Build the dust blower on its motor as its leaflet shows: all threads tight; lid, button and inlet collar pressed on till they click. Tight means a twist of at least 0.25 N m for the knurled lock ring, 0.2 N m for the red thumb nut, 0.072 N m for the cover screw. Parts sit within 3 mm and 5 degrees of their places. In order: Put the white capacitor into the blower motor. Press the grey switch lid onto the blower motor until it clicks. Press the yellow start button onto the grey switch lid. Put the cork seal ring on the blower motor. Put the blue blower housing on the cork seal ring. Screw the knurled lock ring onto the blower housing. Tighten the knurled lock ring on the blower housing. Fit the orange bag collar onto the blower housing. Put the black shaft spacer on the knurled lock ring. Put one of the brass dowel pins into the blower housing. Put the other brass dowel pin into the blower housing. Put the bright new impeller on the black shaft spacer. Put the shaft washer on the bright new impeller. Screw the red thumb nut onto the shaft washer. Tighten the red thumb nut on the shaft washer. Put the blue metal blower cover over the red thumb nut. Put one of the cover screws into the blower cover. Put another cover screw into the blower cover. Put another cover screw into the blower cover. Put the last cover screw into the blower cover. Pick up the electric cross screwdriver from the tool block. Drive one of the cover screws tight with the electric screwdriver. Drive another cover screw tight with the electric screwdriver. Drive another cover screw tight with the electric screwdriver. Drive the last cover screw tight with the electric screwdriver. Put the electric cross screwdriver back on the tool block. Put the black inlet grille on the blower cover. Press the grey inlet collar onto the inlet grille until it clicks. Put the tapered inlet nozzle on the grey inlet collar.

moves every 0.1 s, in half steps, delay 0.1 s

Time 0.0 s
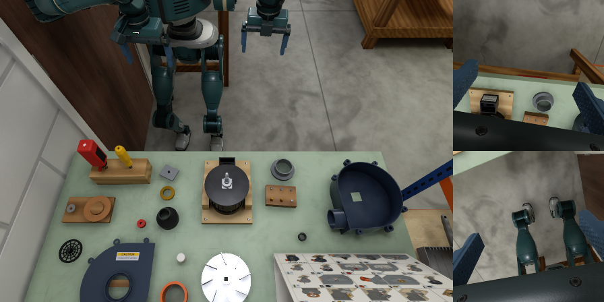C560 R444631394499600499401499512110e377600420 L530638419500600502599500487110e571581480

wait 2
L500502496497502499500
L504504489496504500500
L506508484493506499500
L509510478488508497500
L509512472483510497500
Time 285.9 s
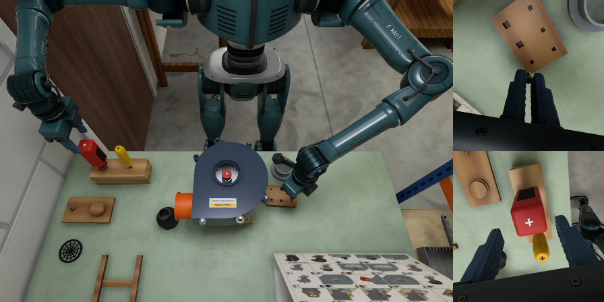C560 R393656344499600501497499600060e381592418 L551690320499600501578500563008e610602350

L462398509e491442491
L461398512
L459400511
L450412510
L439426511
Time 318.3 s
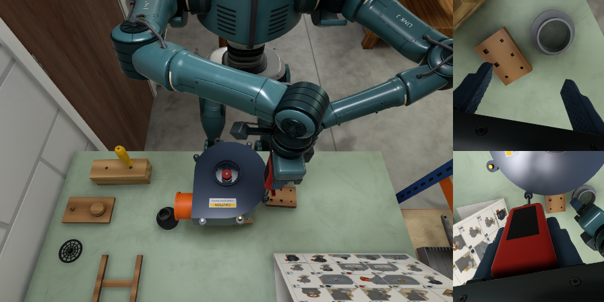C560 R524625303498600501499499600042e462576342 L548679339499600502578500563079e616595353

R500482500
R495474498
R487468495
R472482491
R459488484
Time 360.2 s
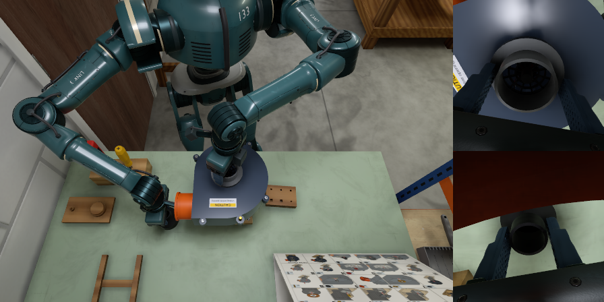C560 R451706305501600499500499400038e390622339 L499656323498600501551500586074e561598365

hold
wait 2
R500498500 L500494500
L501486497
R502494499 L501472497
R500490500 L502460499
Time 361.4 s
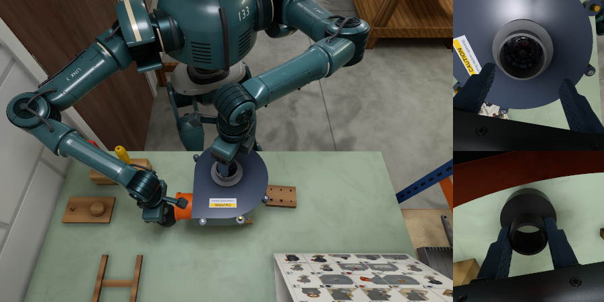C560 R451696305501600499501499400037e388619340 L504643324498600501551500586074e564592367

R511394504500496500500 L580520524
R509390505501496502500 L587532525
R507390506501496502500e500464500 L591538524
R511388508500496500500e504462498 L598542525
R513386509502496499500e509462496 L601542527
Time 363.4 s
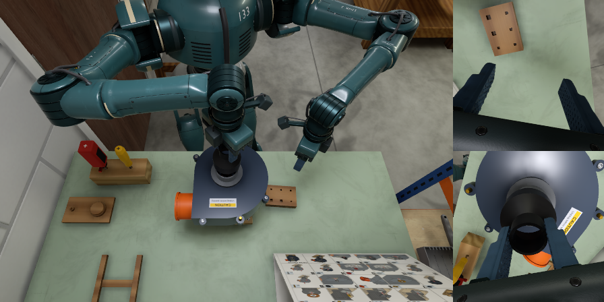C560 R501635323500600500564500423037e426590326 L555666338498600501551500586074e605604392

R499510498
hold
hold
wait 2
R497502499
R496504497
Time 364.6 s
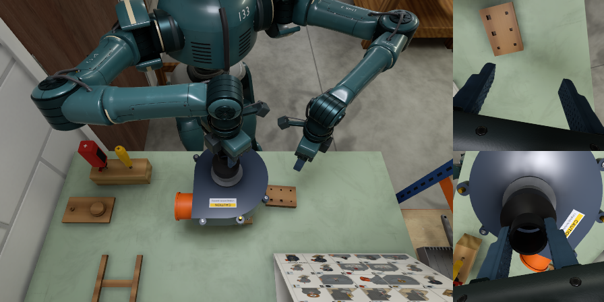C560 R500639322501600500564500423037e425593326 L555666338498600501551500586074e605604392

R502510499
R500500500
hold
hold
hold
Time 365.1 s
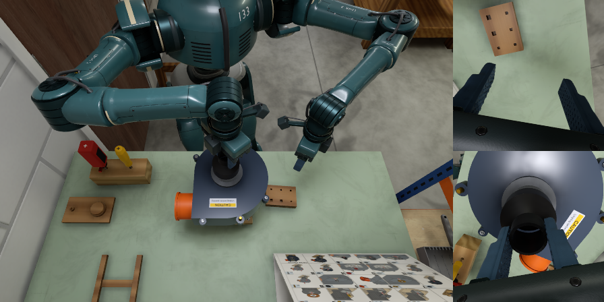C560 R500640322501600500564499423037e424593326 L555666338498600501551500586074e605604392

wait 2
R500498500
R500496500
R502494499
hold
R503500501
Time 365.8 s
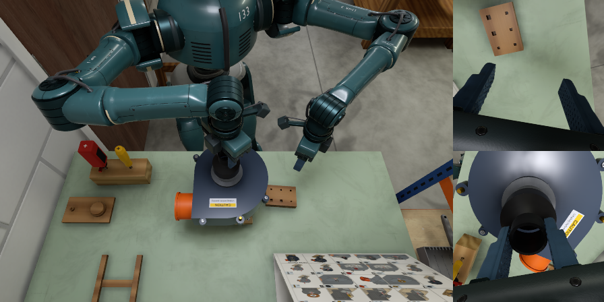C560 R500639322501600500564500423037e425593326 L555666338498600501551500586074e605604392

R503502501
R502504499
R500508500
R500510500
R499508498
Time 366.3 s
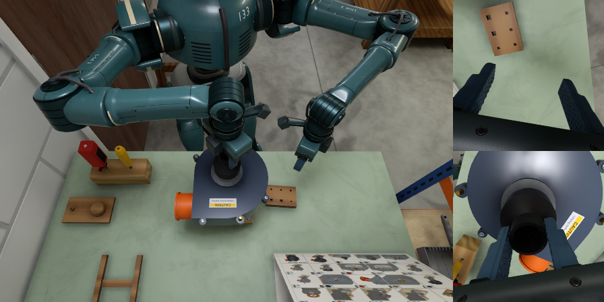C560 R500641322501600500564500423037e425593325 L555666338498600501551500586074e605604392

R499508498
R500510500
R498510501
R500510500
R502512499
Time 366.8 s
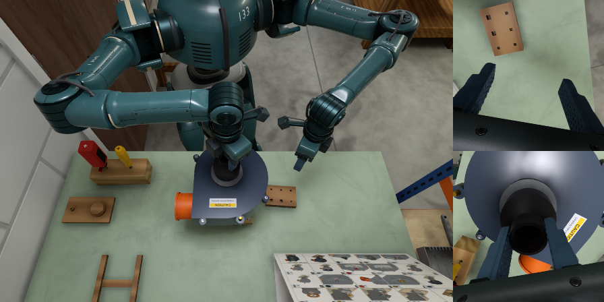C560 R500643322501600500564499423037e425594325 L555666338498600501551500586074e605604392

R503512501
R500510500
R500510500
R503510501
R500508500
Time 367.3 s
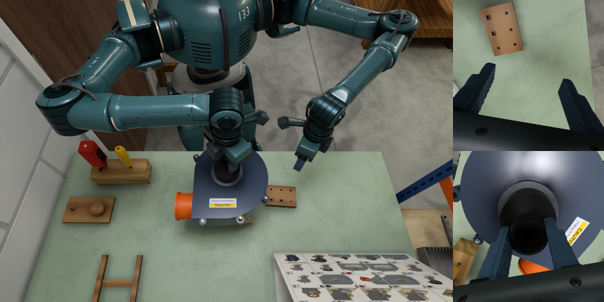C560 R500646322501600500564500423037e425596325 L555666338498600501551500586074e605604392

R500500500
hold
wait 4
R502500499500500500515
R502500499500500500512
hold
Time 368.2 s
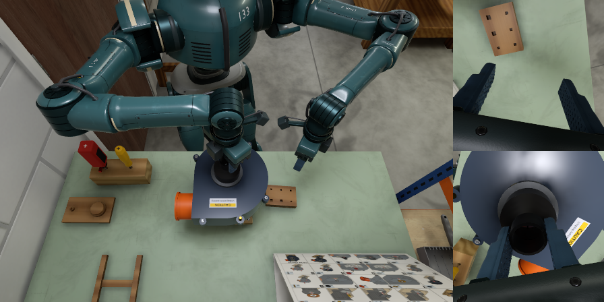C560 R500646322501600500564500423038e425596325 L555666338498600501551500586074e605604392

hold
hold
R500496500
R498488501
R498476501
R500466500
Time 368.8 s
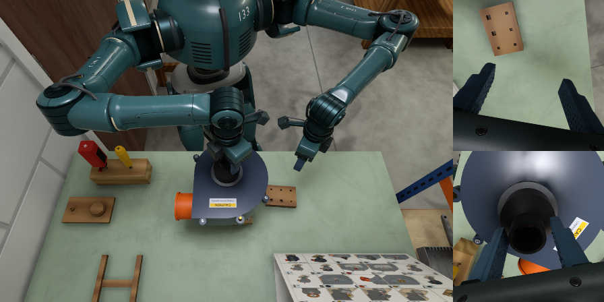C560 R501645322501600500564500423049e425595325 L555666338498600501551500586074e605604392

R494454501
R485448501
R470452501
R453462502
R432474501
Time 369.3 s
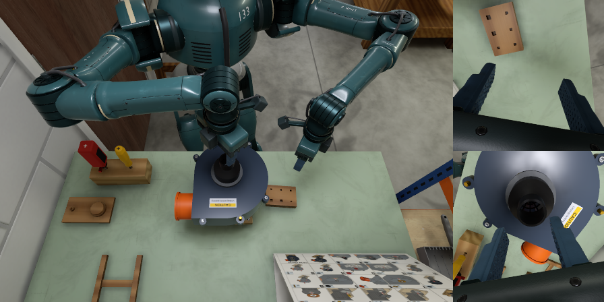C560 R497633322501600500564499423049e422591327 L555666338498600501551500586074e605604392

R413486503
R405492505
R408494506
R420498504
R432504501
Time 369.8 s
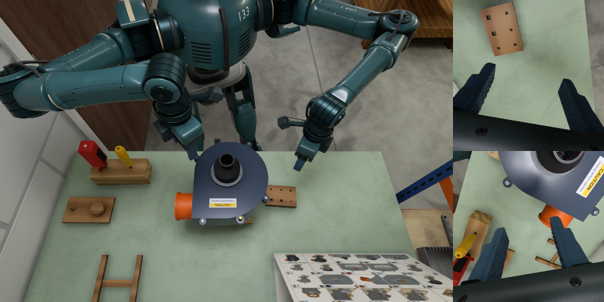C560 R474629324501600500564499423049e401593334 L555666338498600501551500586074e605604392

R452510501
R470512501
R487510500
R496506497
R499504498
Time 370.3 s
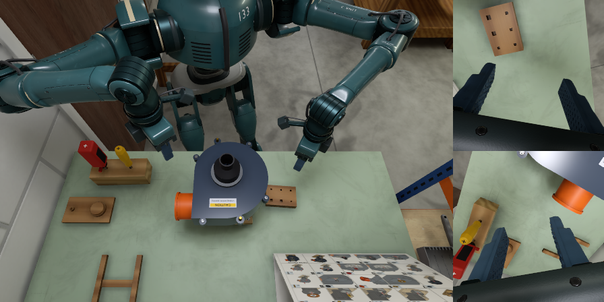C560 R462631324501600500564499423049e391597339 L555666338498600501551500586074e605604392

hold
hold
hold
hold
hold
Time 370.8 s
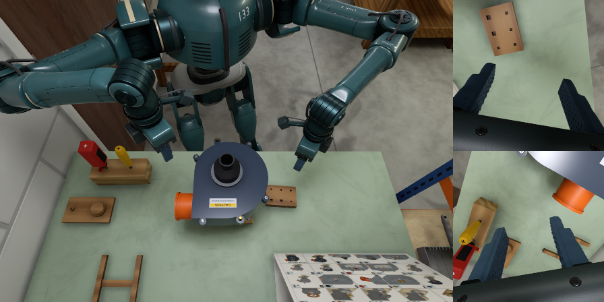C560 R462632324501600500564500423049e391597339 L555666338498600501551500586074e605604392

hold
hold
hold
hold
hold
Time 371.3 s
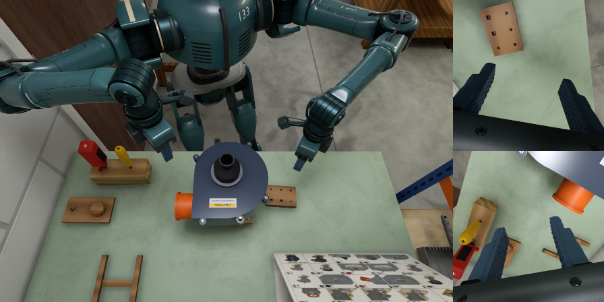C560 R462632324501600500564500423049e391597339 L555666338498600501551500586074e605604392

done
